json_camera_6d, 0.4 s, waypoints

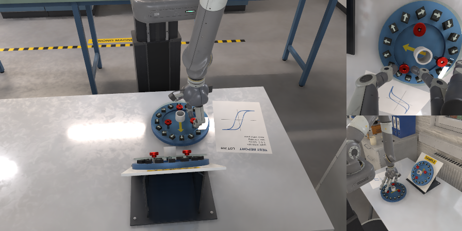R 80 12 1155, 0 73 68, -32 -65 69, 33, tips 0 -29 176, 30 125 157, 0 27 178, -30 124 157. Base. Camera 1600, 1 -73 -69
{"arm": {"position": [0.080, 0.012, 1.155], "rotation": [-0.948, 0.219, -0.233, -0.320, -0.646, 0.693], "gripper": 0.033, "thumb": [0.000, -0.029, 0.176], "index": [0.030, 0.125, 0.157], "middle": [0.000, 0.027, 0.178], "ring": [-0.030, 0.124, 0.157]}, "base": [0.000, 0.000, 0.000]}

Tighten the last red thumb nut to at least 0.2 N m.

{"arm": {"position": [0.080, 0.012, 1.155], "rotation": [-0.951, 0.212, -0.226, -0.310, -0.648, 0.695], "gripper": 0.026, "thumb": [0.000, -0.025, 0.176], "index": [0.030, 0.124, 0.157], "middle": [0.000, 0.023, 0.178], "ring": [-0.030, 0.124, 0.157]}, "base": [0.000, 0.000, 0.000]}
